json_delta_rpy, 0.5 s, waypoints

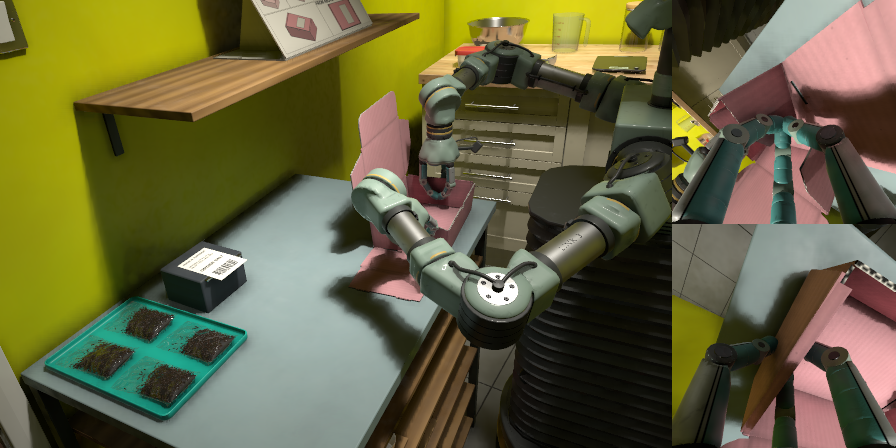R 465 8 836, 0 0 -100, 2 100 0, 3, tips 0 -15 146, 6 4 144, -4 4 145. L 427 238 847, -6 -70 -71, 6 71 -70, 0, tips 0 5 147, 6 -4 146, -5 -4 147. Base. Camera 87 1147 1413, 45 -75 -48, -88 -47 -8

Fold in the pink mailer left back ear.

{"right": {"position": {"x": -0.1, "y": -0.1, "z": -4.0}, "rotation": {"roll": 0.0, "pitch": 0.2, "yaw": 0.5}, "grip": 0.09, "thumb": {"thumb_x": 0.0, "thumb_y": 19.6, "thumb_z": -11.1}, "index": {"index_x": -21.5, "index_y": -12.7, "index_z": -16.6}, "middle": {"middle_x": 21.6, "middle_y": -14.8, "middle_z": -19.0}}, "left": {"position": {"x": 0.4, "y": 61.6, "z": 2.8}, "rotation": {"roll": -3.1, "pitch": 0.4, "yaw": 7.8}, "grip": 0.18, "thumb": {"thumb_x": 0.0, "thumb_y": -21.8, "thumb_z": -14.4}, "index": {"index_x": -24.6, "index_y": 14.4, "index_z": -20.0}, "middle": {"middle_x": 26.6, "middle_y": 16.9, "middle_z": -22.5}}, "base": {"forward": 0.2, "left": 0.0, "turn_left": 0.0}}
